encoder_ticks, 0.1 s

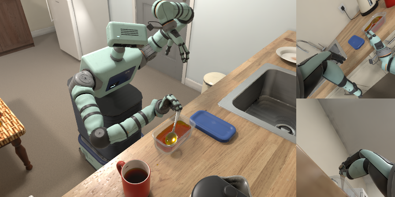R joints 90 42 -59 109 78 118 -137, 667 -108 66, 94 -32 12, -16 -10 98, 0, tips 12 34 104, 20 42 105, 5 43 105. L joints 168 62 -86 100 144 -116 112, 503 66 164, 0 0 -100, -100 0 0, 81, tips 13 10 103, 18 -89 104, 3 -90 105. Torso joints 35. Camera 1048 -659 616, -56 57 -60, 71 70 0
3069,2527,1374,3285,2937,3396,484,0,12,34,104,20,42,105,5,43,105,3959,2750,1066,3186,3687,728,3320,81,13,10,103,18,-89,104,3,-90,105,35

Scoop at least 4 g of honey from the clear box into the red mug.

3067,2546,1354,3283,2927,3373,505,0,18,61,90,15,23,95,4,30,96,3960,2749,1066,3185,3687,728,3319,81,13,10,103,18,-89,104,3,-90,105,35
